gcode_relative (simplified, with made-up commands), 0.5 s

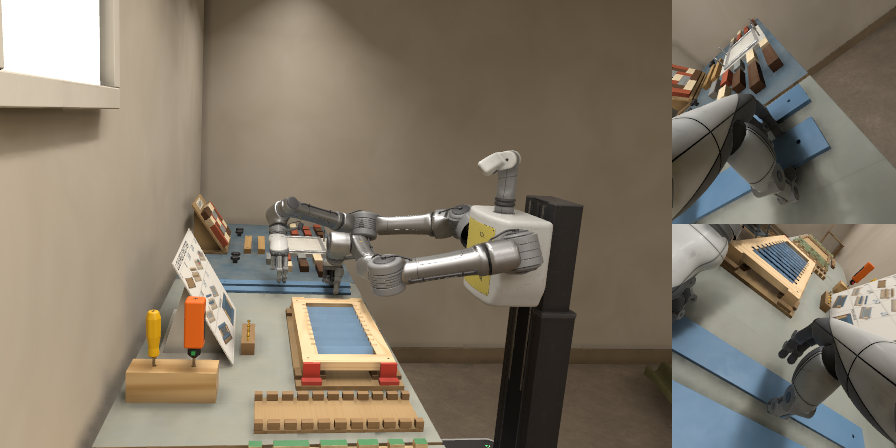R 744 -267 900, 0 0 -100, 0 100 0, 62, tips 12 12 134, 26 90 136, 7 90 135, -11 43 71. L 549 -266 845, 0 0 -100, -4 100 0, 31, tips 14 -18 123, 16 -83 124, 7 -47 80, -11 -44 71. Base. Camera 845 1733 1475, -14 -97 -18, -99 13 6

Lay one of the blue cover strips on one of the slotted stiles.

T1 G91 G1 X0.0 Y0.0 Z0.0 A0.0 B0.0 C0.0 S62.9
T2 G91 G1 X0.1 Y1.0 Z-0.7 A-0.2 B-0.1 C0.0 S14.6
T2 M100 (thumb) -0.1 -7.5 2.5
T2 M100 (index) 0.7 7.6 -0.7
T2 M100 (middle) 0.1 -0.1 -5.9
T2 M100 (ring) 0.0 -0.6 -4.2
